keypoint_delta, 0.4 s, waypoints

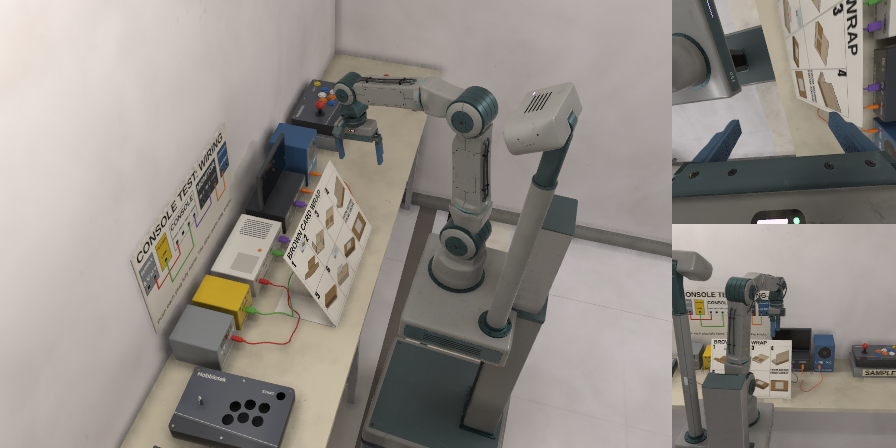R 86 1135 1357, 17 98 -7, -89 18 41, 110. Base. Camera 1505, 1 72 69, 100 -1 0

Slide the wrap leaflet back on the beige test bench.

R558497521483511501485493511 B500500500
